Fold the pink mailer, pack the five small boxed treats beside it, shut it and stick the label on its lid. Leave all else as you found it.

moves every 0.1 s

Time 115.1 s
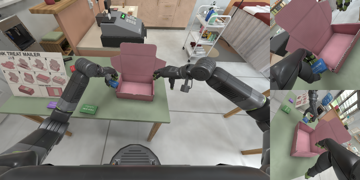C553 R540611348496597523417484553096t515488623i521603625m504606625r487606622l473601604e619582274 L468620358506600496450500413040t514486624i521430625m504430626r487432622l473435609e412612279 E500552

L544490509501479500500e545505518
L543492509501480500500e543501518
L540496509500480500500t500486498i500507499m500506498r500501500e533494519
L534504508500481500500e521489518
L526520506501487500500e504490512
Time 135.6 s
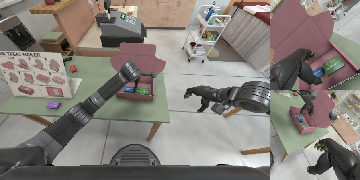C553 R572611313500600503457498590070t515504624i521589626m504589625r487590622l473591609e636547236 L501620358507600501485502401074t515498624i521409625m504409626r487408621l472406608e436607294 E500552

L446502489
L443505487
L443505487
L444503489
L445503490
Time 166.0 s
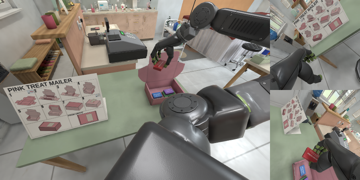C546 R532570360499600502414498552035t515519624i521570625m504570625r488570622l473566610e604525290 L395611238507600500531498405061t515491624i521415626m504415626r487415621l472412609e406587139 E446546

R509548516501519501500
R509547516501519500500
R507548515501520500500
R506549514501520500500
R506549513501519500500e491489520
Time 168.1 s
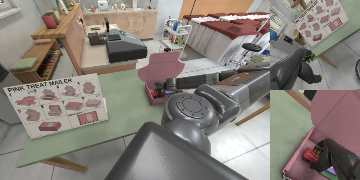C546 R546645378500600505476495597036t516519624i521570625m504570625r487570622l473566610e601552314 L395611238507600500531498405061t515491624i521415626m504415626r487415621l472412609e406587138 E446546

Rt500499500i500501500m500501500r500501500l500501500
Rt500499500i500501500m500502500r501502500l500502500
Rt500498500i500502500m500502500r500503500l500503500
Rt500498500i500502500m500503500r500503500l500503500
Rt500495500i500507500m500507500r500507500l500507500
Rt500493500i500510500m500510500r500511500l501512500
Rt500495500r500509500l500514499
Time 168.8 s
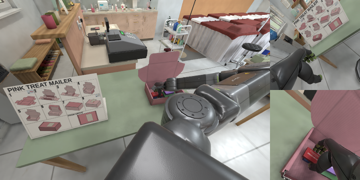C546 R546645378500600505476495597050t516513625i521578626m504578625r488578622l473575610e601552314 L395611238507600500531498405061t515491624i521415626m504415626r487415621l472412609e406587138 E446546

hold
hold
hold
R499497500t499501500
R499487501
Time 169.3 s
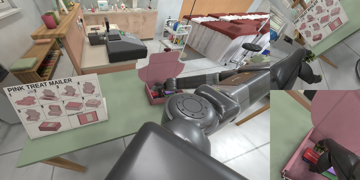C546 R545645378500600505476495597057t515511624i521582626m504582625r488583622l473585609e601552313 L395611238507600500531498405061t515491624i521415626m504415626r487415621l472412609e406587138 E446546

R499474501e504487491
R498459500e505480486
R497450498500499500500e505474483
R494448495500494500500
R491450491499489499500
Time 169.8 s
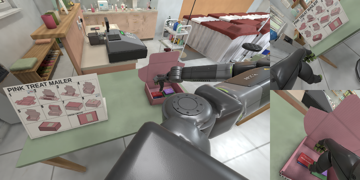C546 R545625378500600506474494596056t515512624i521582626m504582625r488583622l473585609e603541307 L395611238507600500531498405061t515491624i521415626m504415626r487415621l472412609e406587138 E446546

R488451488499485499500
R487451485499483499500e494456481
R488450484499482500500e492456477
R488449484499481500500e492463475
R488449485499481500500e499482475
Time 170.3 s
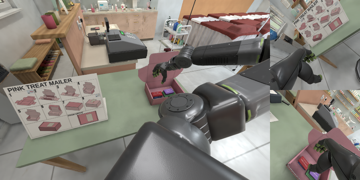C546 R539600371500600504447496585056t515512624i521582626m504582625r488583622l473585609e600519297 L395611238507600500531498405061t515491624i521415626m504415626r487415621l472412609e406587138 E446546

R488450485499481500500
R488452484499481500500e513522485
R487453484499481500500e515538497
R486452484498481500500e512538508
R486452486498482500500e505524514
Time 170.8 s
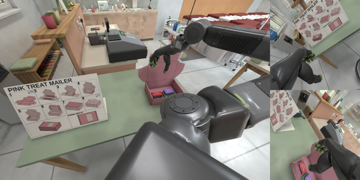C546 R533578364500600504424497565056t515512624i521582626m504582625r488583622l473585609e605529292 L395611238507600500531498405061t515491624i521415626m504415626r487415621l472412609e406587139 E446546

R491468491499489500500
R496487497499496500500
hold
hold
hold
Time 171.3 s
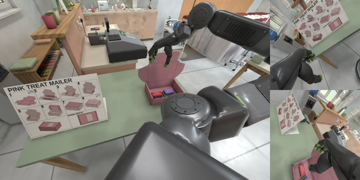C546 R530567361499600503416498554056t515512624i521582626m504582625r488583622l473585609e605531295 L395611238507600500531498405061t515491624i521415626m504415626r487415621l472412609e406587138 E446546

hold
R498500500
R497501501
hold
hold
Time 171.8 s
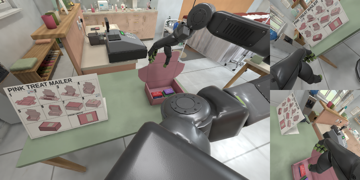C546 R529568361499600502416498554056t515512624i521582626m504582625r488583622l473585609e605531295 L395611238507600500531498405061t515491624i521415626m504415626r487415621l472412609e406587138 E446546

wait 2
B500499506
B501497516
B501496528
B502494538
B502492549
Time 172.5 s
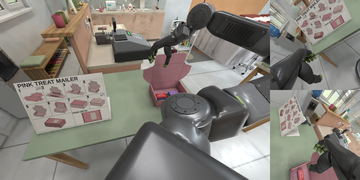C546 R529568361499600502416498554056t515512624i521582626m504582625r488583622l473585609e605531296 L395611238507600500531498405061t515491624i521415626m504415626r487415621l472412609e406587139 E446546

B503490559
B503489566
B504489572
B504488577
B504487581
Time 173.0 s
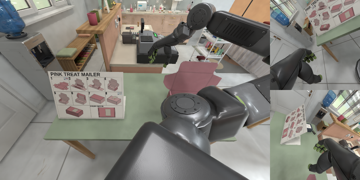C546 R529568361499600502416498554056t515512624i521582626m504582625r488583622l473585609e603531299 L394611238507600500531498405061t515491624i521415626m504415626r487415621l472412609e409587136 E446546

B504487580
B505487581
B504488578
B504488574
B503489568
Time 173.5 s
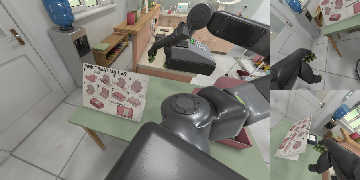C546 R529568361499600502416498554056t515512624i521582626m504582625r488583622l473585609e605531295 L395611238507600500531498405061t515491624i521415626m504415626r487415621l472412609e406587138 E446546

B503490562
B503492553
B502493543
B501495532
B501497521
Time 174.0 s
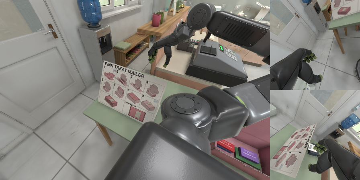C546 R530568361499600502416498554056t515512624i521582626m504582625r488583622l473585609e605531295 L395611238507600500531498405061t515491624i521415626m504415626r487415621l472412609e406587138 E446546

B501499509
hold
hold
hold
hold
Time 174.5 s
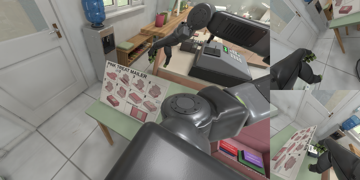C546 R530568361499600502416498554056t515512624i521582626m504582625r488583622l473585609e605531295 L395611238507600500531498405061t515491624i521415626m504415626r487415621l472412609e406587139 E446546

R500513517500506500500t500498500i500502500m500502500r500502500l500502500
R500527532500512500500t500496500i500504500m500504500r500504500l501502501
R500535541500514500500
R499536542501515500500l500500501
R500535542501515500500l499502500
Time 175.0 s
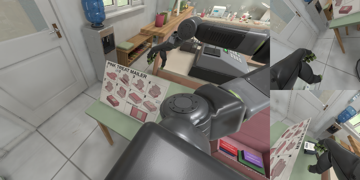C546 R530578373499600502425498566063t515508625i521586626m504586625r488587622l473587610e602529303 L395611238507600500531498405061t515491624i521415626m504415626r487415621l472412609e406587138 E446546

R500534540502515500500
R500535542502515500500
R499537542501515500500
R500538543501515500500
R500538543502515500500
